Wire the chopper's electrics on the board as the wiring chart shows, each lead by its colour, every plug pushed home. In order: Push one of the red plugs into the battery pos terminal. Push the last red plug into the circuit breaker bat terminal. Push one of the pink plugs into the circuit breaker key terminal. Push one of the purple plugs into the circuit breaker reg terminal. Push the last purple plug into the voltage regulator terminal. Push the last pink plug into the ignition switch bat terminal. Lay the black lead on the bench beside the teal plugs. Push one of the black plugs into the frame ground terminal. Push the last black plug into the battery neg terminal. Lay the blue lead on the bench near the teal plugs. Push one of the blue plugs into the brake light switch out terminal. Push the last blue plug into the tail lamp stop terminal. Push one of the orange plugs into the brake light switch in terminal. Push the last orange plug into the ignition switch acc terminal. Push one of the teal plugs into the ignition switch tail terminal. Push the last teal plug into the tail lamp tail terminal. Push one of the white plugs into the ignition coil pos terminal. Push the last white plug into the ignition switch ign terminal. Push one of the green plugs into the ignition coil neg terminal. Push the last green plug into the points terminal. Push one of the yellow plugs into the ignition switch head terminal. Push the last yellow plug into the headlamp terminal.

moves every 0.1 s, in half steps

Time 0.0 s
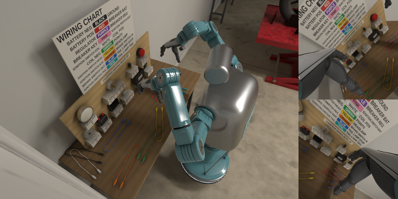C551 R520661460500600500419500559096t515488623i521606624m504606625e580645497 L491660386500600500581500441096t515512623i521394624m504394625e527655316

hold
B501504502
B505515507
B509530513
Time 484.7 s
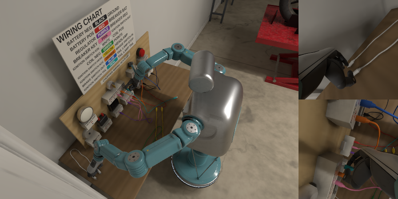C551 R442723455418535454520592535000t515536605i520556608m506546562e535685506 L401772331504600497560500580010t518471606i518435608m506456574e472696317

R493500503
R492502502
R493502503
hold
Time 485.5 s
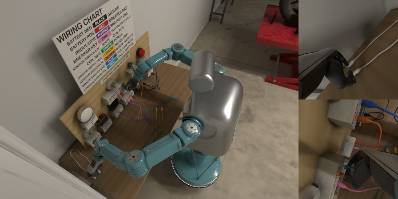C551 R441723455418535455520592535000t514536605i519556608m506546562e535685505 L401772331504600497560500580010t518471606i518435608m506456574e472696317

R504500500499500497500t504514493i503485491
R510500495498500496500t505515492i502485490
R511500493497498493500t504512494i502489493
R508500495495498492500t504508497i502492496m500500499
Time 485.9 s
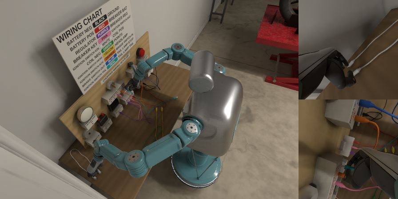C551 R443723454419537454522591534000t514536605i519555607m506546562e535685505 L401772331504600497560500580010t518471606i518435608m506456574e472696317

R504500498495498490500t503506497i501493496
R503502499495498490500m500499500
R501502498495498490500
R500502500495498492500
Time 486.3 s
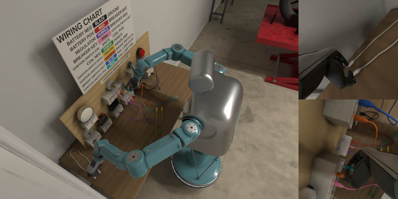C551 R443723454422541452529591531000t514536605i519556608m506545562e534685504 L401772331504600497560500580010t518471606i518435608m506456574e472696317

R500500500496498495500
hold
hold
hold
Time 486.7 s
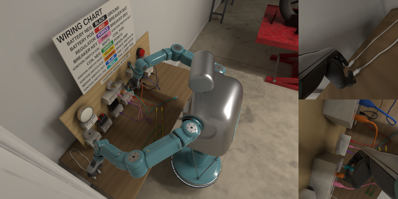C551 R443723454424541450530591529000t514536605i519556608m506545562e534686504 L401772331504600497560500580010t518471606i518435608m506456574e472696317

R497500501502502501500
R493500503502506501500
R492500505502508501500
R493500503502506501500
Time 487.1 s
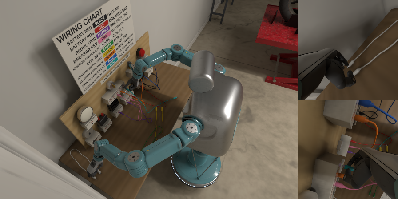C551 R442723455422542454531591529000t514536605i519556608m506545562e534685503 L401772331504600497560500580010t518471606i518435608m506456574e472696317

R493500503
R492500505
R492502505
R492500505
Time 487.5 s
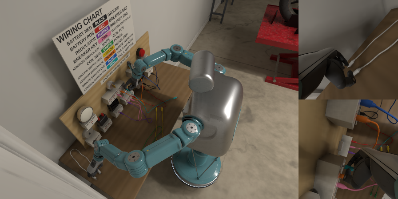C551 R441724455421542454531590529000t514536605i518556608m506545562e533686502 L401772331504600497560500580010t518471606i518435608m506456574e472696317

Rt503508497i502491495
Rt503510495i503489493
Rt503512494i503487492
Rt503513493i503486491
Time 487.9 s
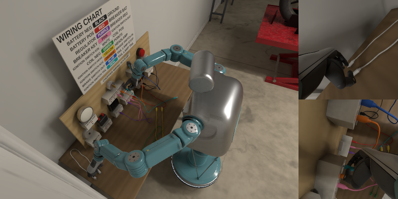C551 R441724455421542454531591529000t514536605i519556608m506545562e533686502 L401772331504600497560500580010t518471606i518435608m506456574e472696317

Rt503514492i503485490
Rt504515492i504484490
Rt504517491i503483488
R493498503t504518490i504481487
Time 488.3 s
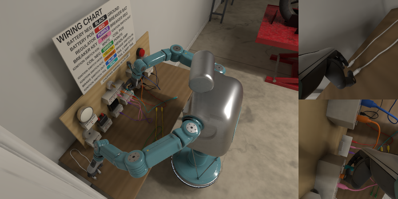C551 R440724455421542455531591529000t514537605i519556608m506545562e533686502 L401772331504600497560500580010t518471606i518435608m506456574e472696317

R492498505
R490498505
R489498507
R485500509
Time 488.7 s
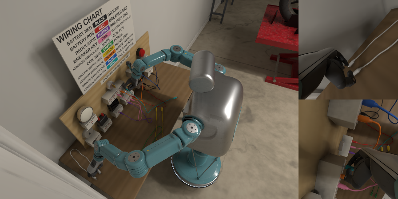C551 R440724456421542454531590529000t513537604i519556608m506545562e532686502 L401772331504600497560500580010t518471606i518435608m506456574e473696317

R484500511
R481498512
R480498513
Rt508516491
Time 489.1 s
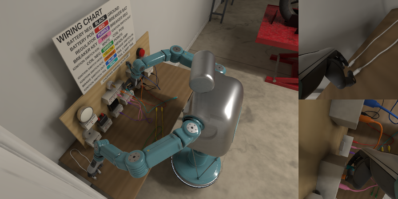C551 R439724456422542454531590529000t510539603i519556607m506545562e532686501 L402772331504600497560500580010t518471606i518435608m506456574e473696317

R483498513501502503500
hold
hold
hold
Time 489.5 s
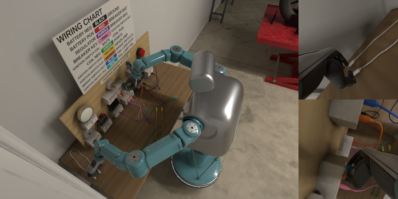C551 R439724456421541455531591529000t511539603i519556607m506545562e532686501 L402772331504600497560500580010t518471606i518435608m506456574e472696317

R482498514498498496500
R481498516495496492500
R478496517495496492500
R478496517495498492500
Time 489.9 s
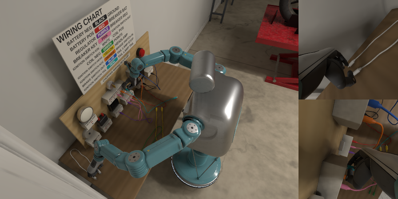C551 R438724456425544452536590527000t510539602i519556607m506545562e531687499 L402772331504600497560500580010t518471606i518435608m506456574e473696317

hold
hold
hold
R486498510502500504500
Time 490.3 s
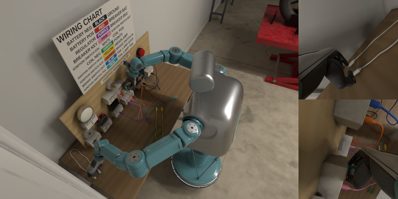C551 R438724456425545451537589526000t510539602i519556607m506545562e530687498 L402772331504600497560500580010t518471606i518435608m506456574e472696317

R490498508503502507500
R493498507503502507500
R496500507505502508500
R499500506505502508500
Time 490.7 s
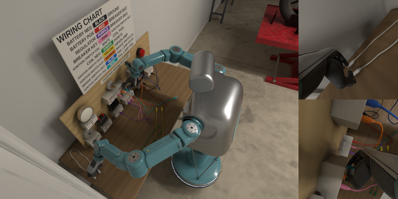C551 R439724456422543454533590528000t511539603i519556608m506545562e531687500 L401772331504600497560500580010t518471606i518435608m506456574e472696317

R500500504503502507500
hold
R498500503501500503500
hold
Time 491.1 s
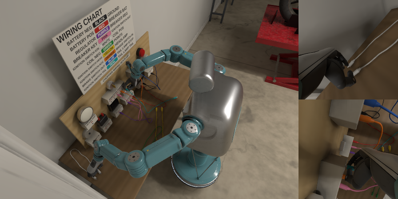C551 R439724456421541455531591528000t511538603i519556608m506545562e532686501 L401772331504600497560500580010t518471606i518435608m506456574e472696317

hold
R501500503t508515492i504482488
R504500500t507512494i503485490e503490502
R507500500t507510496i503487492
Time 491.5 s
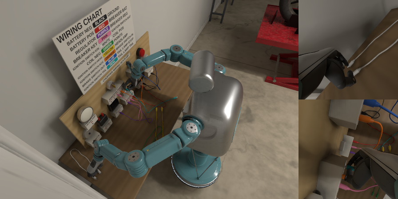C551 R439724456421541455531591528000t512537604i519556608m506545562e533686502 L401772331504600497560500580010t518471606i518435608m506456574e472696317

R508500498t506508497i502489494
R508500498i502490494
hold
Rt504509496
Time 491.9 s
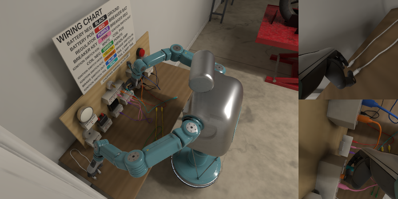C551 R440724456421541455530591528000t514536605i518556609m506545562e533685502 L401772331504600497560500580010t518471606i518435608m506456574e472696317

Rt503508496i502491494
Rt503508497
Rt503505498i502494496
Rt503502500i501496498
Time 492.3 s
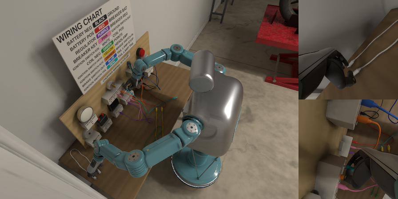C551 R440724456421541455531591528000t514536605i519557609m506545562e533685502 L401772331504600497560500580010t518471606i518435608m506456574e472696317

Rm500500501
hold
hold
hold
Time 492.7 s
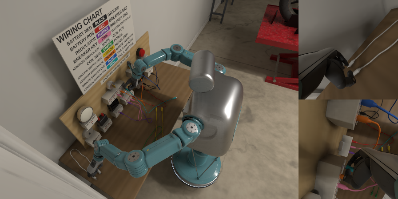C551 R440724456421541455531591528000t514535605i519557609m506545563e533685502 L401772331504600497560500580010t518471606i518435608m506456574e472696317

hold
hold
hold
hold
